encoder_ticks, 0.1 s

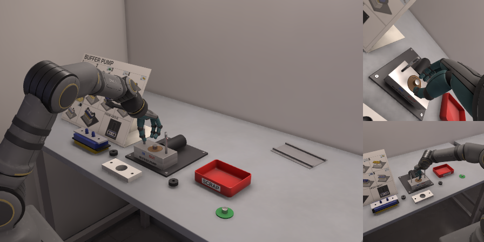R joints 21 27 48 97 -47 35 43, 556 152 948, -1 0 -100, 99 13 -1, 25, tips 13 22 103, 18 58 105, 4 61 105. Torso joints 488. Base. Camera -79 -747 1459, 60 70 -38, 76 -65 0
2285,2350,2591,3150,1508,2447,2537,25,13,22,103,18,58,105,4,61,105,488,0,0,2048

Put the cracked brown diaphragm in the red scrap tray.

2268,2392,2580,3086,1501,2468,2511,10,13,27,102,18,54,104,4,58,104,488,0,0,2048
